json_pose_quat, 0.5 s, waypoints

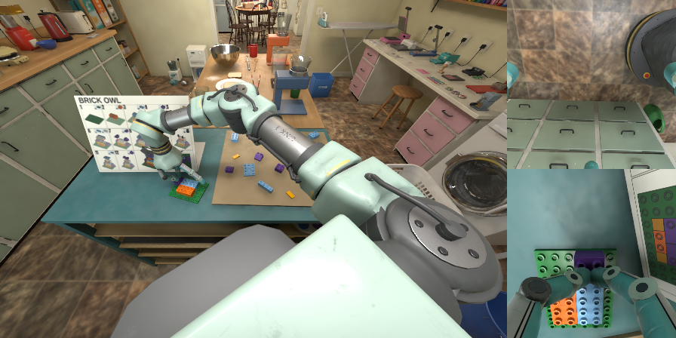R 583 -2 904, 1 0 -100, 19 -98 0, 68, tips 0 -9 147, 7 3 146, -95 55 130. L 359 429 1094, 0 0 -100, 0 -100 0, 142, tips 0 82 147, 71 -41 147, -71 -41 147. Base. Head -32 50. Camera 91 -38 1432, 54 -34 -77, -53 -85 0
{"right": {"position": [0.583, -0.002, 0.904], "rotation": [0.002, 0.995, 0.095, 0.003], "gripper": 0.068, "thumb": [0.000, -0.009, 0.147], "index": [0.007, 0.003, 0.146], "middle": [-0.095, 0.055, 0.130]}, "left": {"position": [0.359, 0.429, 1.094], "rotation": [0.001, 1.000, 0.000, -0.002], "gripper": 0.142, "thumb": [0.000, 0.082, 0.147], "index": [0.071, -0.041, 0.147], "middle": [-0.071, -0.041, 0.147]}, "base": [0.000, 0.000, 0.000], "head": [-0.557, 0.873]}

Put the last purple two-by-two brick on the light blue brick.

{"right": {"position": [0.577, -0.007, 0.933], "rotation": [0.001, 0.995, 0.096, 0.001], "thumb": [0.000, -0.007, 0.147], "index": [0.007, 0.005, 0.146], "middle": [-0.095, 0.055, 0.129]}, "left": {"position": [0.359, 0.429, 1.095]}, "head": [-0.556, 0.873]}
